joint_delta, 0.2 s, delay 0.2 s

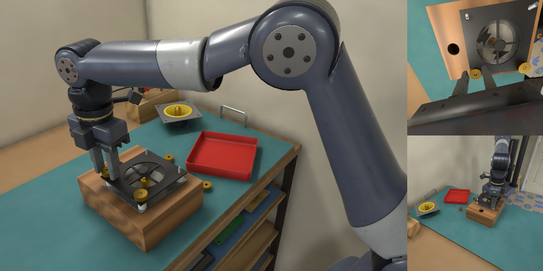R joints -25 42 55 0 84 -81, 557 236 125, 0 0 -100, -96 -28 0, 32. Torso joints 430. Camera 67 421 511, 62 -58 -53, -68 -73 0

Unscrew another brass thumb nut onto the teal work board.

R500498502500499980500
